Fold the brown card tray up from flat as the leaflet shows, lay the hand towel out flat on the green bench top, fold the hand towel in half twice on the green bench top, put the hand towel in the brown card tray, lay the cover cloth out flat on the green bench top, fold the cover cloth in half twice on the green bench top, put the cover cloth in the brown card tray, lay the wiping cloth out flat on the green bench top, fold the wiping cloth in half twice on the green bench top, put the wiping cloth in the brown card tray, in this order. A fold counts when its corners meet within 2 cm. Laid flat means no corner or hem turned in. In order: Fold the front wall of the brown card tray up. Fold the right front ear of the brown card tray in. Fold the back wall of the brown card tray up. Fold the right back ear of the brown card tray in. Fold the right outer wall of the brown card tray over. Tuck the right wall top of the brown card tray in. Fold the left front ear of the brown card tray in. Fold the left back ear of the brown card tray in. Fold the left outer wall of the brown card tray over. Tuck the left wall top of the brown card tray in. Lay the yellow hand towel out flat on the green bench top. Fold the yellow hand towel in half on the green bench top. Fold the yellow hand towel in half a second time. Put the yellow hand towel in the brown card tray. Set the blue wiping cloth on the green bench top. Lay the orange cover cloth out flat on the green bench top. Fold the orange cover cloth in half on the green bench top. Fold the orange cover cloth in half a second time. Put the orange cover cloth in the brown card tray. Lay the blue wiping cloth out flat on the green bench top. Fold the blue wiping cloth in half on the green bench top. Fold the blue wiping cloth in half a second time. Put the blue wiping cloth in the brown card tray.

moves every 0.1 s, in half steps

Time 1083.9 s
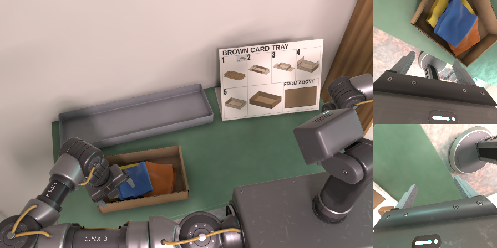C552 R611766427500600500487500401092e666672432 L441758383516598512580480557095e409686319

R502460501 L493460499505500494500
R503472503 L494472500504500495500
R502484501 L499484502
R500494500
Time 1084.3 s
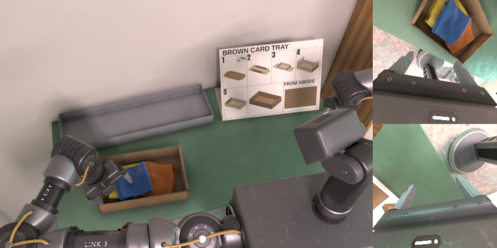C552 R612760427500600500487500401099e667668431 L440752383519597514579476556100e409686316

hold
hold
hold
hold
